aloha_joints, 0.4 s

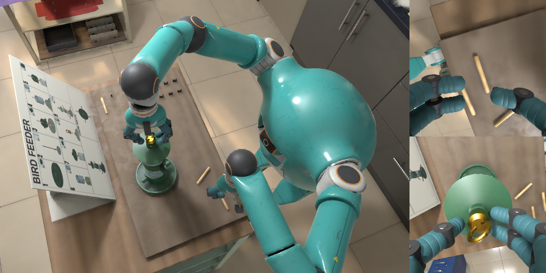R joints 148 39 -79 55 116 -113 -115, 533 -37 266, -1 0 -100, -98 19 1, 28, tips 0 -23 146, 12 22 146, -12 22 146. L joints 125 69 -67 129 -65 94 72, 360 126 85, 0 0 -100, 95 -30 0, 24, tips 0 21 130, 12 -20 130, -12 -20 131. Torso joints 381. Base. Camera 597 357 1019, -23 -41 -88, -93 37 7
[2.177, 1.210, -1.161, 2.246, -1.137, 1.647, 1.260, 0.19, 0.000, 0.021, 0.130, 0.012, -0.020, 0.130, -0.012, -0.020, 0.131, 2.583, 0.676, -1.380, 0.958, 2.023, -1.971, -2.006, 0.23, 0.000, -0.023, 0.146, 0.012, 0.022, 0.146, -0.012, 0.022, 0.146, 0.381, 0.000, 0.000, 0.000]

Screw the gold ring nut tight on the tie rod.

[2.180, 1.211, -1.159, 2.247, -1.135, 1.648, 1.261, 0.19, 0.000, 0.021, 0.130, 0.012, -0.020, 0.130, -0.012, -0.020, 0.130, 2.561, 0.669, -1.320, 0.954, 1.981, -1.997, -2.835, 0.13, 0.000, -0.016, 0.146, 0.012, 0.017, 0.146, -0.012, 0.016, 0.146, 0.380, 0.000, 0.000, 0.000]
